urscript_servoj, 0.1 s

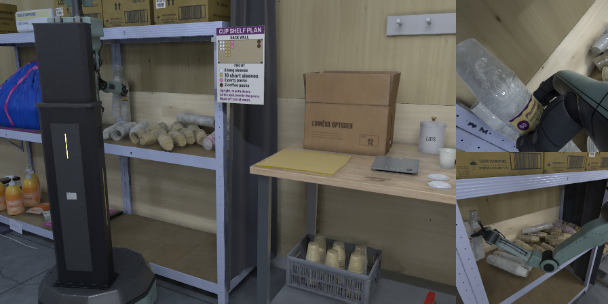R joints -23 40 82 -49 -68 128, 877 170 1111, 92 24 -30, 20 -97 -13, 61, tips 19 17 149, 27 97 150, 5 97 150, -17 96 145. Torso joints 604. Base. Camera -1814 -900 1326, 97 11 -23, 11 -99 -1
servoj([-0.4024, 0.7008, 1.4232, -0.8569, -1.1881, 2.2376])
rq_move(119)
set_thumb([0.019, 0.017, 0.149])
set_index([0.027, 0.097, 0.150])
set_middle([0.005, 0.097, 0.150])
set_ring([-0.017, 0.096, 0.145])
set_torso([0.604])
set_base([0.000, 0.000, 0.0000])

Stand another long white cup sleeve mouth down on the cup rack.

servoj([-0.4399, 0.7186, 1.2218, -1.0397, -1.0942, 2.4432])
rq_move(152)
set_thumb([0.020, 0.058, 0.138])
set_index([0.027, 0.074, 0.146])
set_middle([0.005, 0.084, 0.148])
set_ring([-0.016, 0.090, 0.144])
set_base([0.000, 0.000, -0.0001])
